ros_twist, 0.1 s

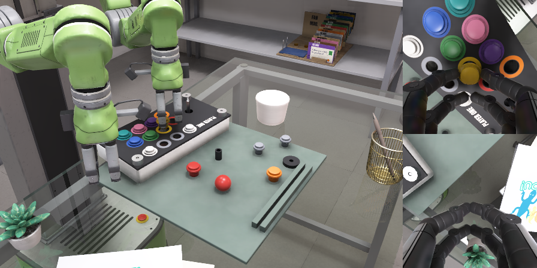R 461 -248 113, -3 -2 -100, 73 -68 -1, 0, tips 18 -5 147, 18 6 147, -18 6 146, -18 -5 146. L 411 11 82, 0 0 -100, -63 78 0, 27, tips 19 21 146, 18 -22 146, -18 -9 142, -18 9 142. Base. Camera 912 -600 551, -47 69 -55, 84 55 -2

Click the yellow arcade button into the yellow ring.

right_twist: {linear: {x: 0.000, y: 0.000, z: 0.000}, angular: {x: 0.00, y: 0.00, z: 0.00}}
right_gripper: {position: 0.000}
right_thumb: {thumb_x: 0.000, thumb_y: 0.000, thumb_z: 0.000}
right_index: {index_x: 0.000, index_y: 0.000, index_z: 0.000}
right_middle: {middle_x: 0.000, middle_y: 0.000, middle_z: 0.000}
right_ring: {ring_x: 0.000, ring_y: 0.000, ring_z: 0.000}
left_twist: {linear: {x: 0.006, y: -0.006, z: -0.014}, angular: {x: 0.00, y: 0.00, z: 0.00}}
left_gripper: {position: 0.012}
left_thumb: {thumb_x: 0.000, thumb_y: 0.000, thumb_z: 0.000}
left_index: {index_x: 0.000, index_y: 0.000, index_z: 0.000}
left_middle: {middle_x: 0.000, middle_y: 0.000, middle_z: 0.000}
left_ring: {ring_x: 0.000, ring_y: 0.000, ring_z: 0.000}
cmd_vel: {linear: {x: 0.000, y: 0.000}, angular: {z: 0.00}}
